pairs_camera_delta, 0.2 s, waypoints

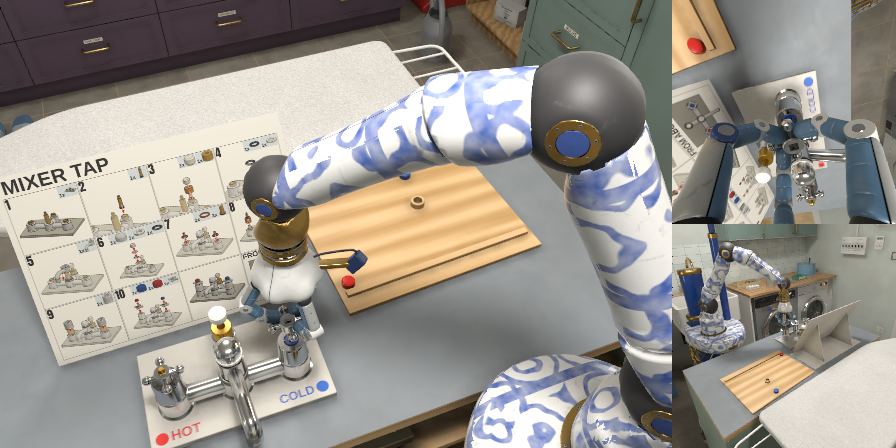R -61 133 875, 2 69 73, -42 66 -62, 15, tips 0 -6 131, 17 10 132, -18 10 132. Base. Camera 853, -3 -68 -73

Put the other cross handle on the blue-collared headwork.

position x=+0 y=+3 z=+3 rotation rx=-1.6 ry=-1.2 rz=+0.5 grip=-14 thumb thumb_x=+0 thumb_y=+3 thumb_z=-1 index index_x=-10 index_y=-3 index_z=-5 middle middle_x=+10 middle_y=-4 middle_z=-6 | base forward=+0 left=+0 turn_left=+0.0
